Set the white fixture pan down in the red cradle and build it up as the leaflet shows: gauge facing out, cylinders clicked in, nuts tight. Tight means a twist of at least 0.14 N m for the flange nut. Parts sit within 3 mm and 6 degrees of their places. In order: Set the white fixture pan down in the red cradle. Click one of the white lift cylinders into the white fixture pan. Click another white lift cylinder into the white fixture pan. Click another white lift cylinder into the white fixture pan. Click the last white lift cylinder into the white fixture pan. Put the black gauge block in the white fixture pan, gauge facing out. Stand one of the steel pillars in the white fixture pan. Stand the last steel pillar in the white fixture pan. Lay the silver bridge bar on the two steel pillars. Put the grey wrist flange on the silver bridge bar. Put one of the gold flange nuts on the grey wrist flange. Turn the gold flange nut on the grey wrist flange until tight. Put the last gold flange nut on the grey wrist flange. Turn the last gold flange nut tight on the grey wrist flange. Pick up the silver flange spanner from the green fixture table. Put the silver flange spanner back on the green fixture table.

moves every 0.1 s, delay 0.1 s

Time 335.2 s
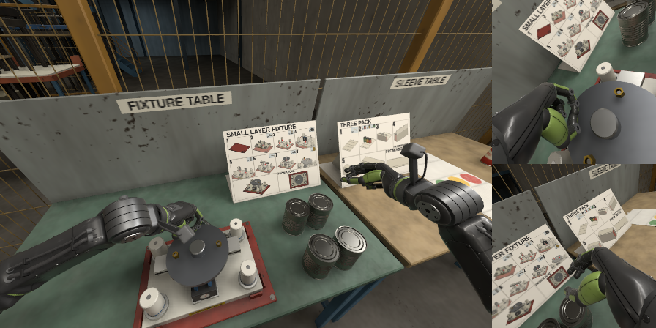C536 R574586353439557555567500574023t515528624i524566626m506565625r490541566l479539559e615602252 L458614325502600501468502405000t517459606i523451607m506457568r490460560l479461554e382589272

Lt502493496m500500497r500499498
Li498505497m500499498l500499499
Lt502492496i500507496
L500493503t502496497i501504497m500500502r500500501l500500501
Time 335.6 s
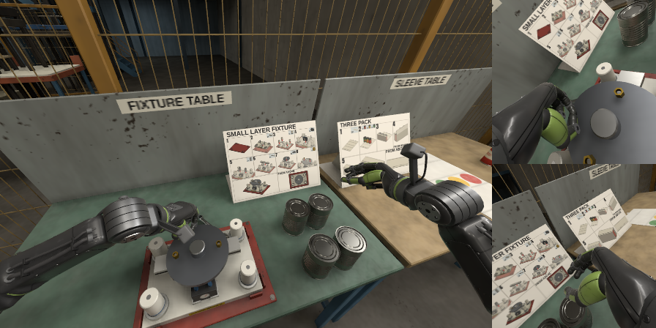C536 R574586353439557555567500574023t515528624i524566626m506565625r490541566l479539559e615602252 L458614325502600501468502405000t516459606i519449608m506456564r490459558l479460552e382589272

L501487509499501499500t501501499i499498499m500500506r500500504
L503489517498505497500t501510501i498489500m500502508r500501504l500501505
L505495524498508495500t501505500i499493501m500500507r500500507l500501504
L508499530497510493500t500510501i498489501
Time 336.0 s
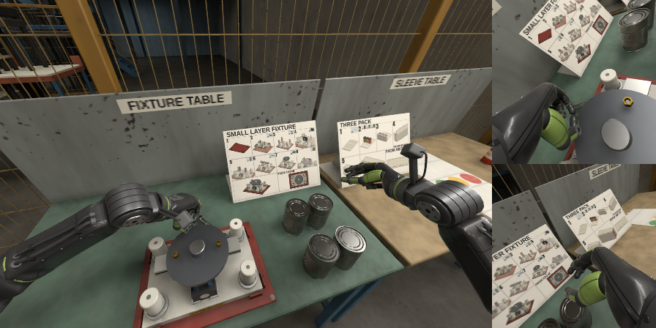C536 R574586353439557555567500574023t515528624i524566626m506565625r490541566l479539559e615602252 L459611331505600499463501407000t517464607i519443607m506457571r490460562l479460556e383588275

L509502532497511492500t500506499i499494500r500500502l500500502
L509509530497511493500t500507501i499494500r500500501
L508515525498510494500t500503500l500500502
L505517518498508495500
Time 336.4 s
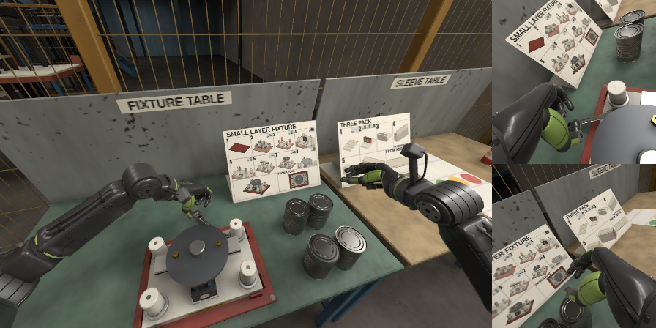C536 R574586353439557555567500574023t515528624i524566626m506565625r490541566l479539559e615602252 L464613344515599492449501414011t518472607i518435608m506456574r490460566l478461558e388589280

L503516511498505497500l501500501
L501509505500503498500
L500502501
hold
